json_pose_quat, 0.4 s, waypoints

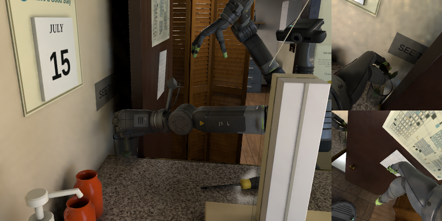R 368 42 1388, 0 0 -100, 100 0 0, 96, tips 15 -12 123, 21 106 124, 4 106 125, -13 107 122, -28 104 102. L 631 375 1220, 57 -71 -42, -82 -54 -20, 2, tips 15 -35 124, 23 -56 125, 7 -48 125, -10 -41 61, -22 -40 55. Camera 387 1175 1522, 13 -94 -31, -99 -13 0
{"right": {"position": [0.368, 0.042, 1.388], "rotation": [0.001, 0.707, 0.707, -0.001], "gripper": 0.096, "thumb": [0.015, -0.012, 0.123], "index": [0.021, 0.106, 0.124], "middle": [0.004, 0.106, 0.125], "ring": [-0.013, 0.107, 0.122], "little": [-0.028, 0.104, 0.102]}, "left": {"position": [0.631, 0.375, 1.220], "rotation": [0.178, 0.716, -0.445, 0.508], "gripper": 0.002, "thumb": [0.015, -0.035, 0.124], "index": [0.023, -0.056, 0.125], "middle": [0.007, -0.048, 0.125], "ring": [-0.010, -0.041, 0.061], "little": [-0.022, -0.040, 0.055]}}

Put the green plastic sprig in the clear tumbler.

{"right": {"rotation": [0.001, 0.707, 0.707, 0.000]}, "left": {"position": [0.630, 0.375, 1.211], "gripper": 0.004, "thumb": [0.015, -0.033, 0.124], "index": [0.023, -0.057, 0.125], "middle": [0.007, -0.050, 0.125], "ring": [-0.011, -0.042, 0.061], "little": [-0.021, -0.040, 0.056]}}
